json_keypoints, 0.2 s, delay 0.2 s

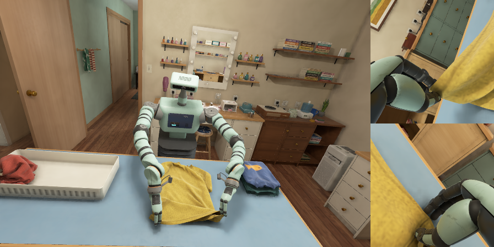R 767 -116 820, 0 0 -100, 99 15 0, 23, tips 13 22 104, 18 57 105, 4 57 105. L 777 178 868, 38 0 -93, -76 57 -31, 0, tips 11 -42 102, 19 -47 105, 3 -43 104. Base. Camera 1271 -110 1514, -91 12 -41, 8 99 11
{"right": {"points": [767.0, -116.5, 939.7, 746.0, -119.5, 819.7, 788.4, -113.2, 819.8], "thumb": [12.8, 21.6, 104.0], "index": [17.8, 56.8, 105.1], "middle": [3.6, 57.3, 104.9]}, "left": {"points": [731.4, 178.6, 979.3, 769.3, 184.2, 865.1, 784.5, 172.7, 871.3], "thumb": [11.2, -42.2, 101.7], "index": [18.8, -46.5, 105.2], "middle": [3.4, -43.1, 103.6]}, "base": [0.0, 0.0, 0.000]}

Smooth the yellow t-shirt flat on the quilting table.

{"right": {"points": [764.0, -116.1, 939.3, 748.2, -118.3, 819.3, 779.9, -113.6, 819.4], "thumb": [12.8, 25.8, 104.0], "index": [17.8, 50.4, 105.1], "middle": [3.6, 49.6, 105.4]}, "left": {"thumb": [13.3, -45.2, 100.1], "index": [16.7, -39.1, 102.9], "middle": [3.5, -42.6, 103.5]}}
